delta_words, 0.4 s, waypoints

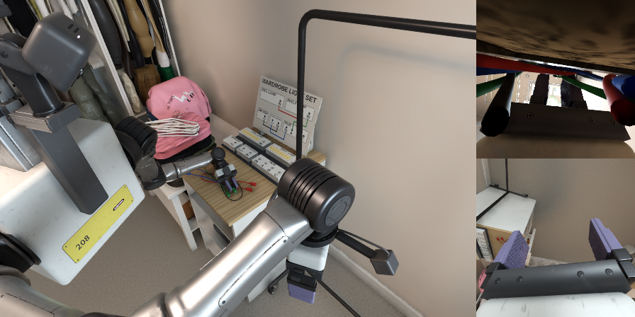R 68 441 245, 0 100 0, -40 0 -92, 94. L -134 915 918, 39 57 -72, 88 0 48, 21. Base. Camera 937, -7 63 78, 99 12 0

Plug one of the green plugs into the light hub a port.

R right 0 L right 1 up 1 tipaway 0 close 21 B500500500
